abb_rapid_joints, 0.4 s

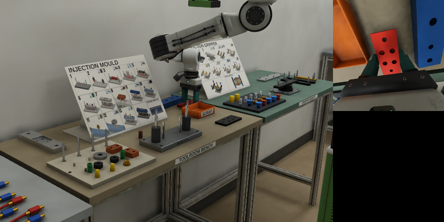R joints -29 69 104 92 -68 -78 23, 743 -172 23, 0 0 -100, 100 -1 0, 56. Torso joints 529. Base. Camera -426 1343 570, 63 -72 -30, -75 -66 2
MoveAbsJ [-28.7,69.5,103.8,91.6,-68.4,-77.7,22.6], vmax, fine, tool0;
g_MoveTo 55.9;
Set_torso [528.8];
Set_base [0.0,0.0,0.0];

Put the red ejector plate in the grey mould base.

MoveAbsJ [-29.5,77.7,97.6,98.9,-76.4,-84.6,19.4], vmax, fine, tool0;
g_MoveTo 45.4;
Set_base [0.0,-0.2,0.0];
